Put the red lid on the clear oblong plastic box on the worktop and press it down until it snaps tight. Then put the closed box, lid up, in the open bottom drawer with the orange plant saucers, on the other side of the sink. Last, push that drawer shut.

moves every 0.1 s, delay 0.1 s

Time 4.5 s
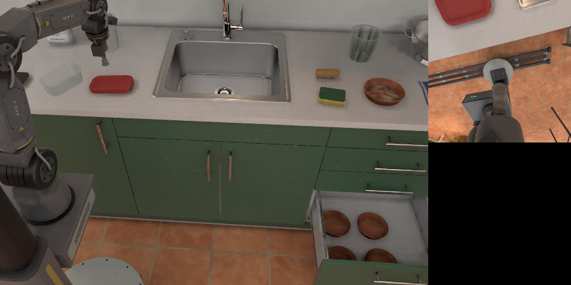C546 R403680510500600500600500493040e368618430

hold
R498503507
R494509518
R489515529500500499500
R487519537500500498500
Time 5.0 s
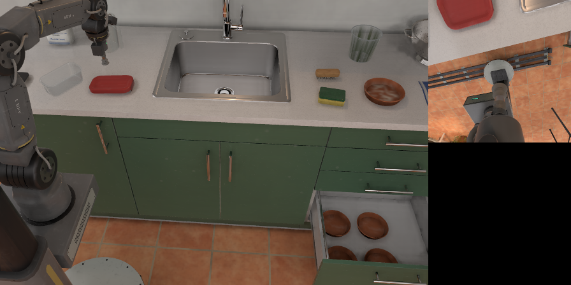C546 R400684517500600500600500493040e369619437

R485521542
R484522544500500499500
R485523544
R485525543501500498500
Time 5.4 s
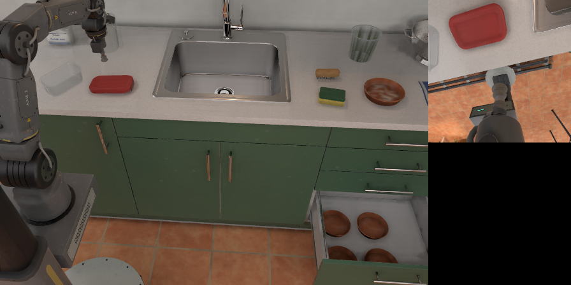C546 R393693536502600499600498493040e369625454

R486528540
R487531537500500498500
R490533530
R492534522501501499500
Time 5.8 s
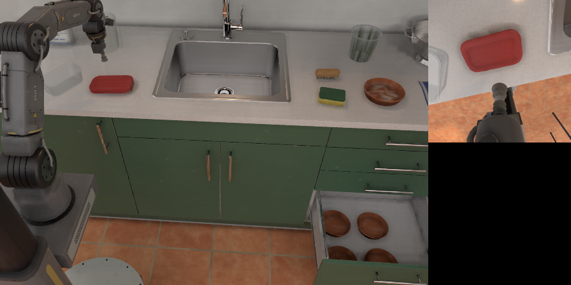C546 R388707552505600498600495493040e368635470

R495531514
R497527508500500499500
R499518503
R500507500
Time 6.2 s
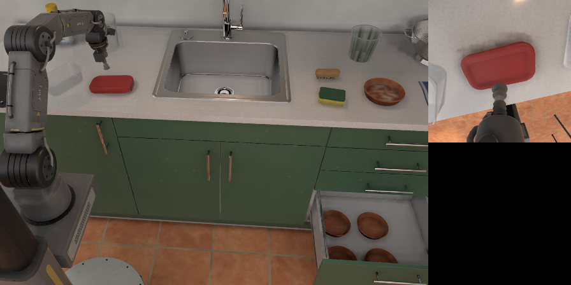C546 R386719557506600499599494492040e367641476

hold
R500500500
R500500500500500500460
R500508500
R501520500
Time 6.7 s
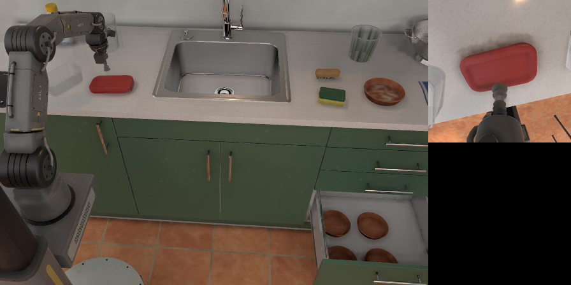C546 R386719556506600499599494492040e367641476

R502528500
R502529500501499500500
R501524500
R500518500500500500500
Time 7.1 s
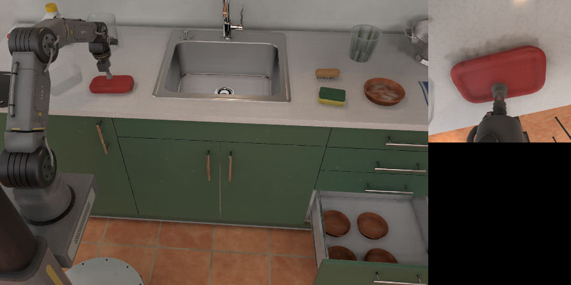C546 R387731556506600499600494493000e368644480

R500511500
hold
hold
R500498500
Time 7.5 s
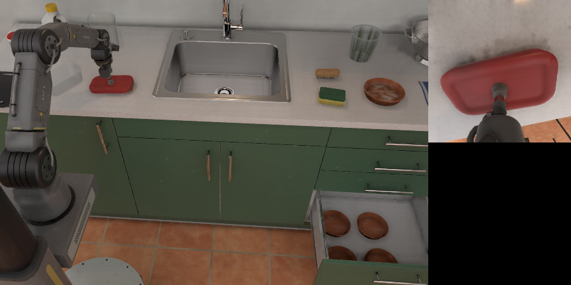C546 R387735556506600499600494493000e368646481

R500489500
R500478500500498500500
R499469500500492501500
R497463500500486501500
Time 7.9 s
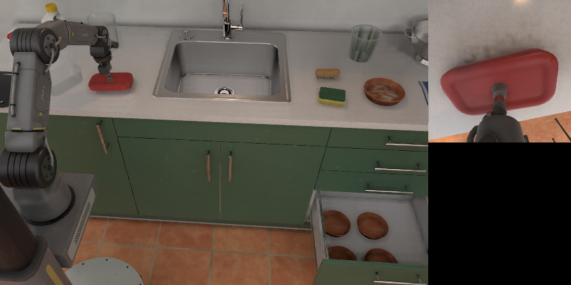C546 R387728556506600500600494496000e369642478

R491463500499484501500
R483465501499483501500
R474473503499483501500
R467481503499483501500
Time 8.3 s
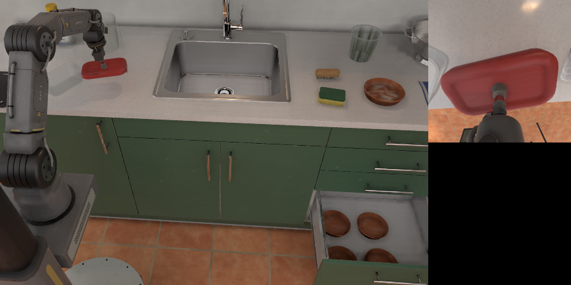C546 R381713557504600500598496521000e367638473

R463489504500483501500
R460496503500482501500
R460500503500483501500
R459502504499483501500
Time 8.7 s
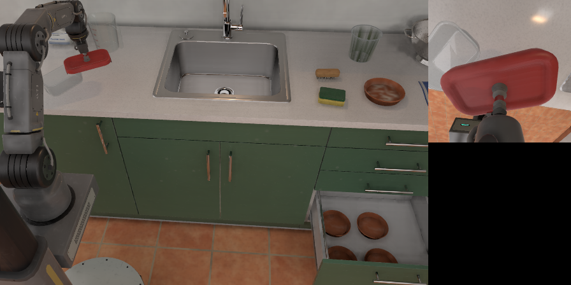C546 R365709558503600501589497546000e363638473

R460502504499483501500
R461502503500483501500
R462503503500484501500
R466506503500486501500
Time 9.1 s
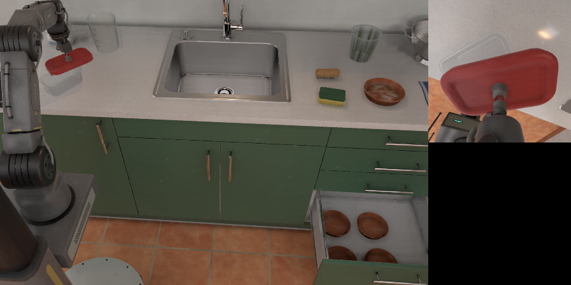C546 R347709560502600501574498567000e358640476

R474509503500489501500
R482511501500493501500
R490507501
hold
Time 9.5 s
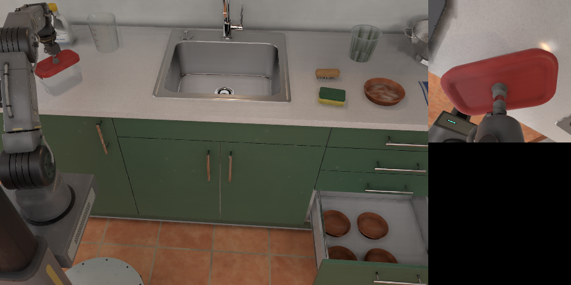C546 R336713561500600500563500577000e355643478

R501500500500500500500
hold
R501501499499500499500
R502507497496499495500
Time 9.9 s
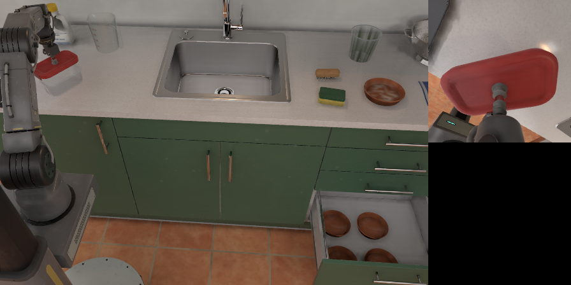C546 R336714561500600500563500577000e355643478

R504513496493499492500
R504514496494500493500
R504512497497500496500
R505507497
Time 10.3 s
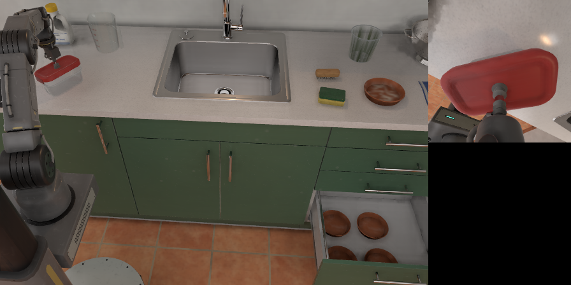C546 R338719559509599492563500578000e353647481

R505504497
R503503497502500503500
R502503498504500506500
R501504499505500507500
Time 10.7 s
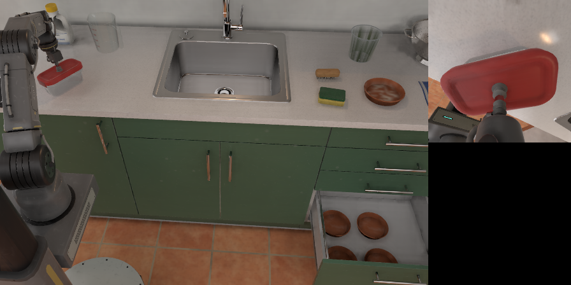C546 R339721558507600494563500578000e355644479

R501504499505500506500
R500502500503500504500
hold
hold
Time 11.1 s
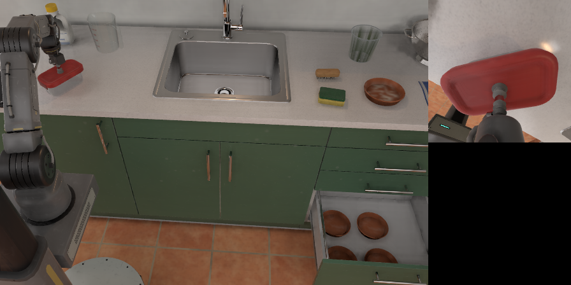C546 R340722558500600500563500578000e357642478

hold
R501503500
R501507500
R500508500
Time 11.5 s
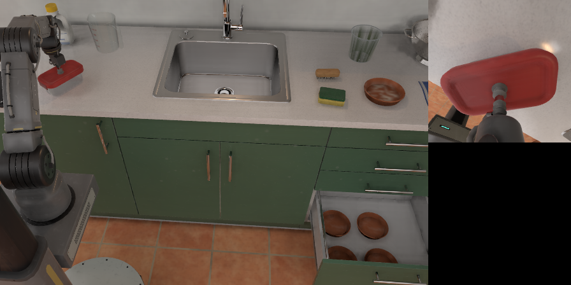C546 R340723558500600500563500578000e357643478

R500510500
R500511500500500500500
R500512500
hold
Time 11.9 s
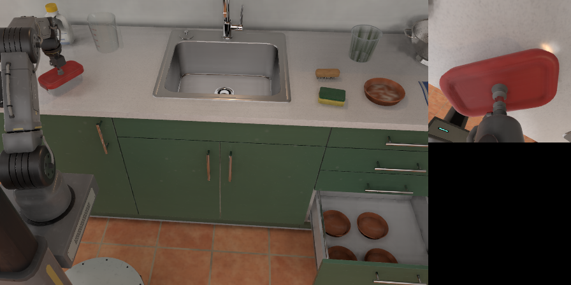C546 R340724558500600501563500578000e357643478

hold
hold
R500499499
R501489499
R503473497
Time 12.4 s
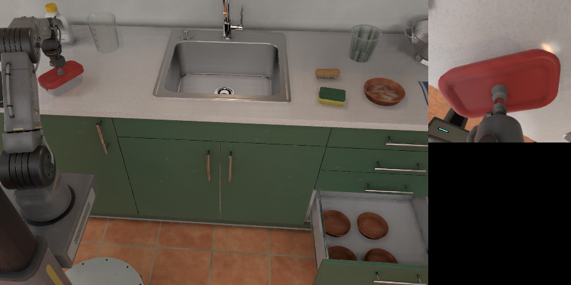C546 R340724558500600500563500578000e357642477

R506463493500501500500
R512463486500503500500
R519468479500504500500
R526477472500504500500
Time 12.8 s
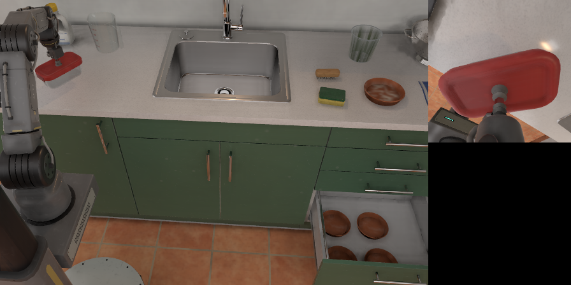C546 R344709553500600501565500576000e360634468

R529486468500505500500
R530492467500505500500
R529495468500504500500
R527496471499504500500
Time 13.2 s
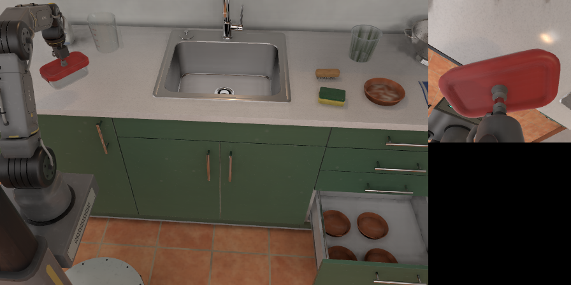C546 R357704539500600502570499571000e364625454

R524496474499504500500
R520497478500503500500
R515498483500502500500
R508499490
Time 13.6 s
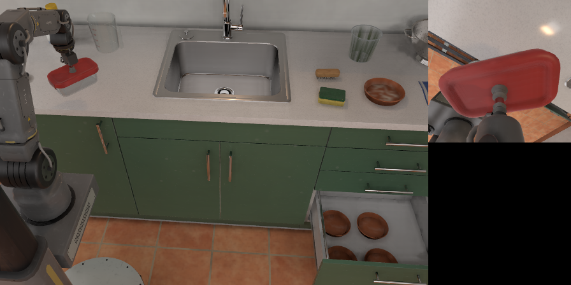C546 R367702528499600502574499568000e366621445

hold
hold
hold
B500499499
B500494496
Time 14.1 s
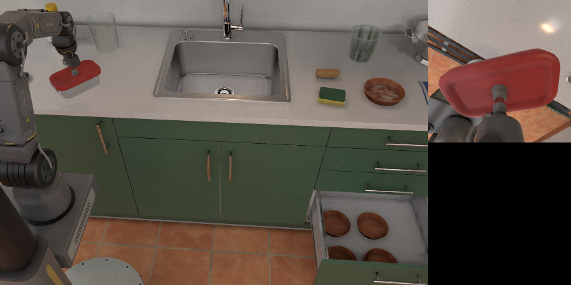C546 R368702526499600501574500567000e366621444

B500488491
B500481486
B500475481
B501469476
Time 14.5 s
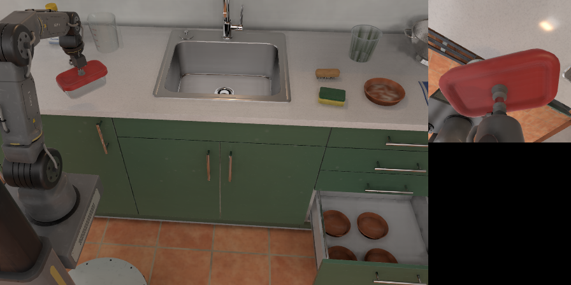C546 R378702526499600501576500565000e376621444

B502463472
B502457469
B504452465
B506448462
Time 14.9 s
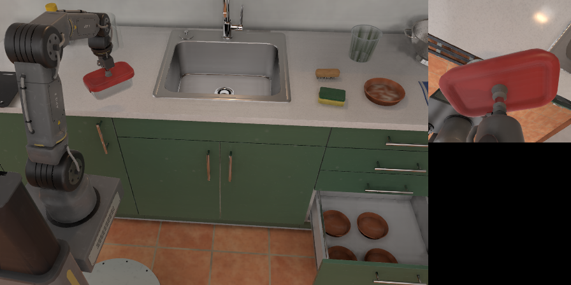C546 R407702523500600501582500558000e398621442

B508444459
B510440456
B512437454
B516435452
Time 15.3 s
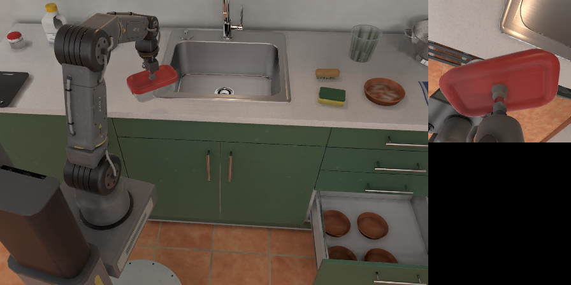C546 R448702518500600501589500547000e430621438

B519434451
B521433450
B524433450
B527435451
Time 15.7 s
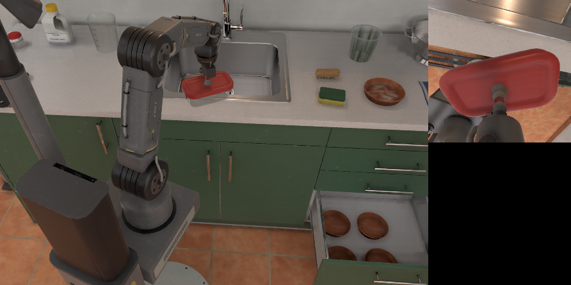C546 R497702508500600501595500532000e467621433

B529437451
B530439452
B531442453
B532447455
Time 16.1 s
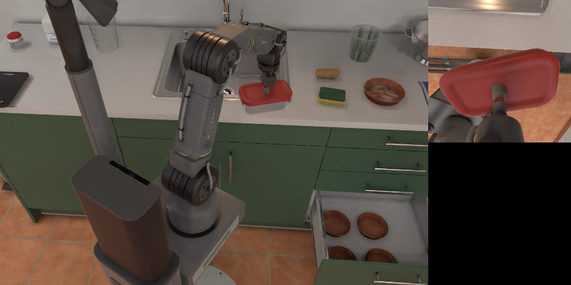C546 R544702497500600501598500518000e503621427

B532452458
B531456461
B530460464
B528465467
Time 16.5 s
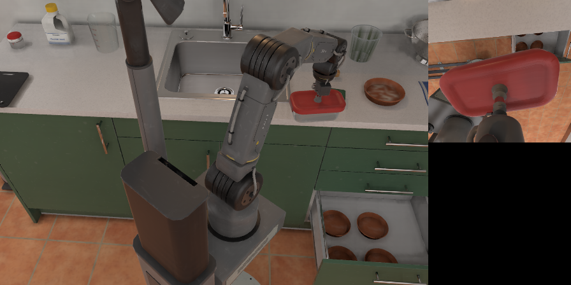C546 R582702485500600501600500505000e531621423

B525471471
B521476475
B518480480
B515485485
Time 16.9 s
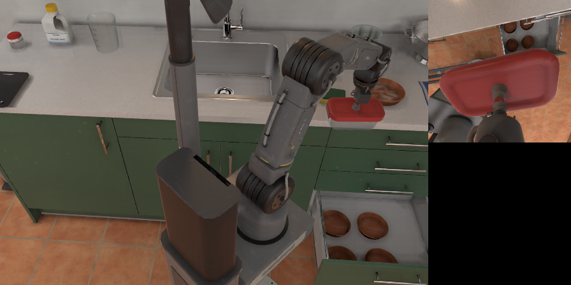C546 R606702477500600501600500496000e549621419

B508492489
B501498493
hold
hold
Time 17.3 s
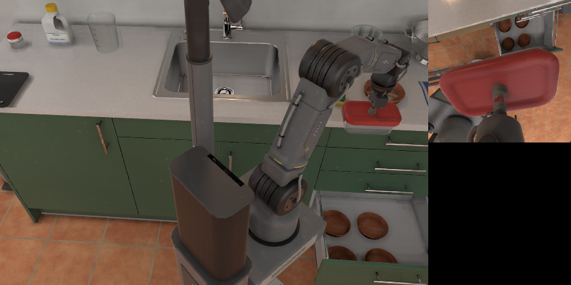C546 R612702473500600501600500493000e552621418

hold
hold
hold
R500501500
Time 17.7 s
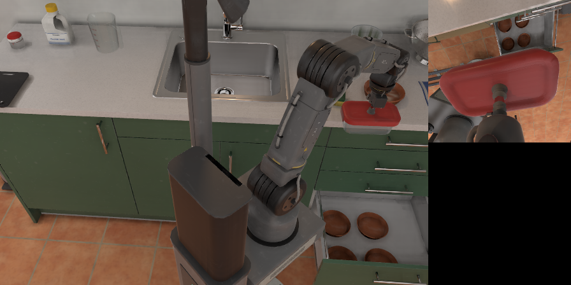C546 R612702474500600501600500494000e552621418

R500504500e500505500
R500508500e500509500
R500512500e500513500
R500515500e500516500
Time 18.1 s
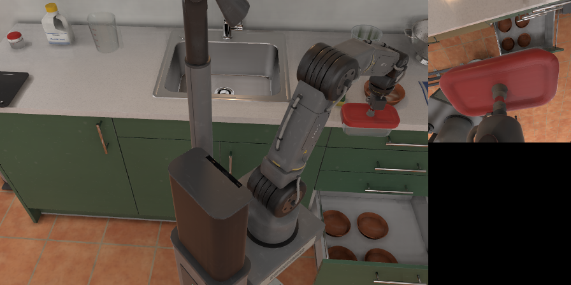C546 R612706474500600501600500494000e552625418

R500518500e500519500
R500521500e500520500
R500524500e501521501
R500524500e501521501
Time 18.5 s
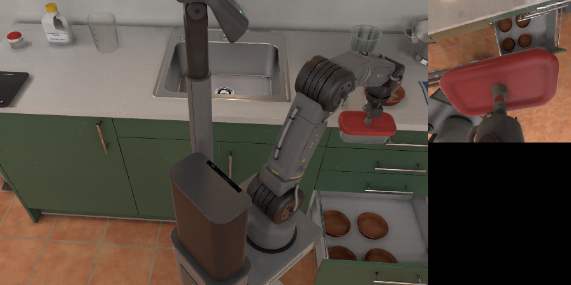C546 R612715474500600501600500494000e552633418

R500522500e500521500
R500520500e500521500
R500521500e500521500
R500521500e500521500
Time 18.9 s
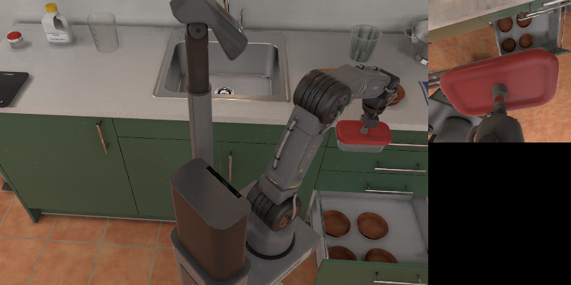C546 R612725474500600501600500494000e552643418

R500521500e500521500
R500519500e500520500
R500518500e499519499
R500519500e500520500
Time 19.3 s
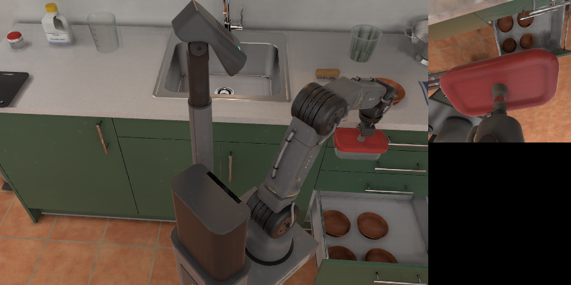C546 R612734474500600501600500494000e552652418

R500520500e500520500
R500519500e500520500
R500520500e500520500
R500520500e500520500
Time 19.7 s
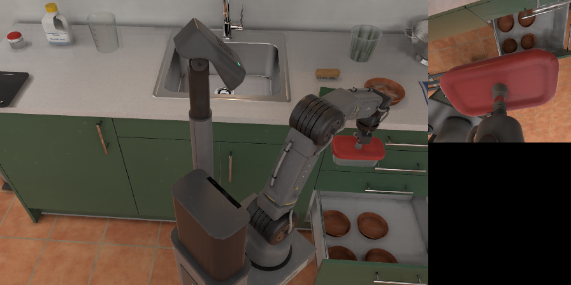C546 R612743474500600501600500494000e552661418

R500519500e500520500
R500518500e499520499
R500520500e500520500
R500520500e500520500
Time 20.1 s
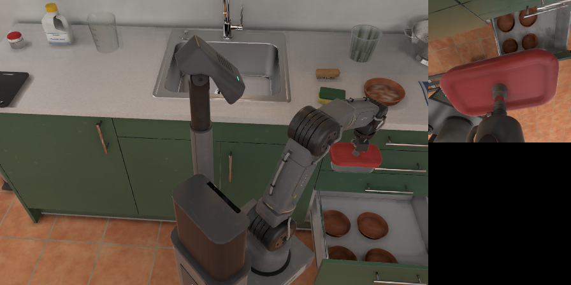C546 R612752474500600501600500493000e552670418

R500521500e500520500
R500519500e499520500
R500519500e499520500
R500520500e500520499
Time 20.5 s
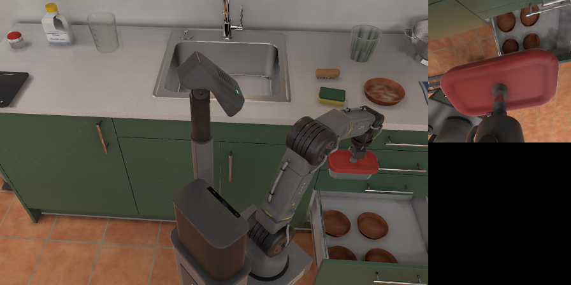C546 R612761474500600501600500494000e552679418

R500520499e500520499
R500519499e499520500
R499520500e500520500
R500520500e500520500
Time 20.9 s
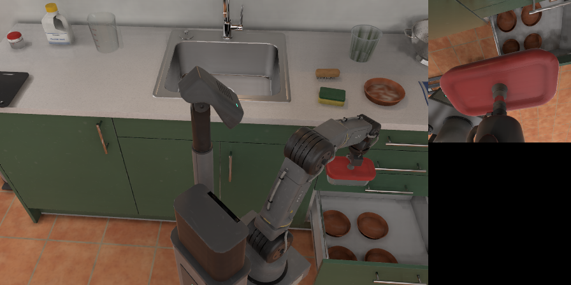C546 R612770474500600501600500494000e552688418

R500519500e500520500
R500519501e500520500
R500519500e500520500
R500519500e500520500
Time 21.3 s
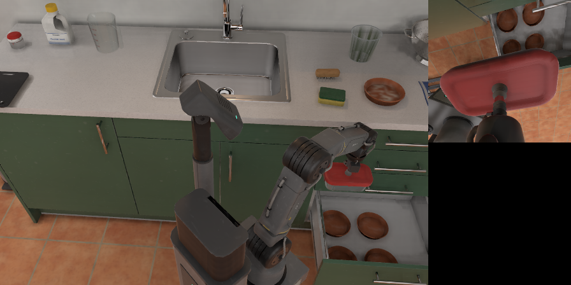C546 R612779474500600501600500494000e552697418

R500517500e499520499
R500514500e498520499
R500510500e499514499
R500507500e500507500
